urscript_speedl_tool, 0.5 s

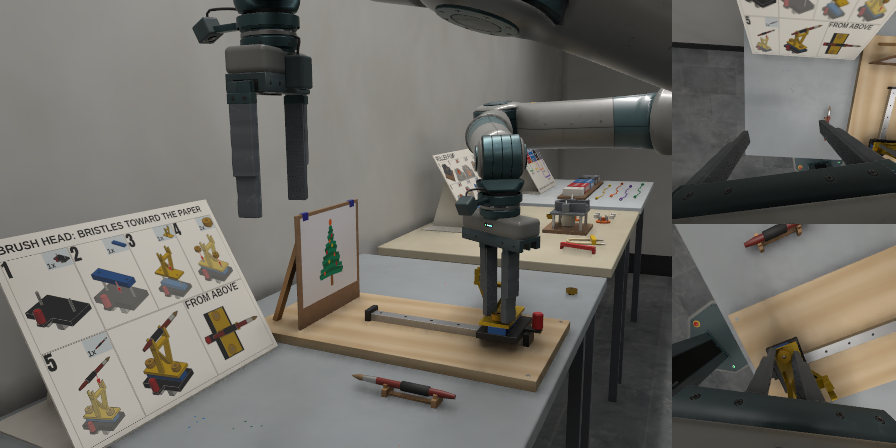R 264 332 985, 3 100 5, -51 -3 86, 31. L -72 94 708, 0 100 0, 31 0 95, 128. Base. Camera 1214, 0 18 98, 100 3 0

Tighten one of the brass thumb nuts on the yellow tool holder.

speedl(in_tool([-0.001, 0.001, 0.002, 0.02, 0.07, -0.54]), a=5) # right
rq_move(194) # right
speedl(in_tool([0.000, 0.000, 0.000, 0.00, 0.00, 0.00]), a=5) # left
rq_move(0) # left
set_base([0.000, 0.000, 0.000])
